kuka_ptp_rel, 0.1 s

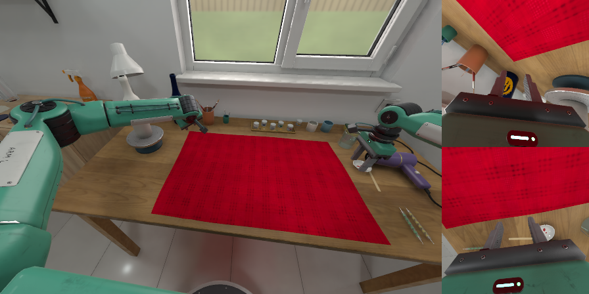R joints 99 62 -103 86 95 -85 -66, 621 -469 857, 0 0 -100, 100 -1 0, 50. L joints 95 36 -103 88 56 -71 -74, 776 248 868, 58 23 -78, -63 74 -25, 36. Torso joints 509. Camera 139 10 1307, 74 10 -66, 13 -99 0

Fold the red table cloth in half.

L: PTP_REL {A1 -0.12, A2 0.50, A3 0.89, A4 0.21, A5 2.87, A6 -2.01, A7 1.37}
L: GRIP(39.9)
